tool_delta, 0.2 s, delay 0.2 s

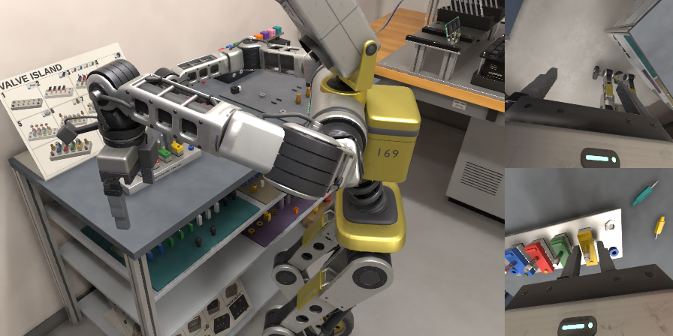R -237 749 1161, 0 100 0, 68 0 74, 30. L -194 489 587, 0 100 0, 15 0 99, 110. Base. Camera 805, 0 59 81, 100 -1 0

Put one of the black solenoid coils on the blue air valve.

R501503448500500500500 B500500500
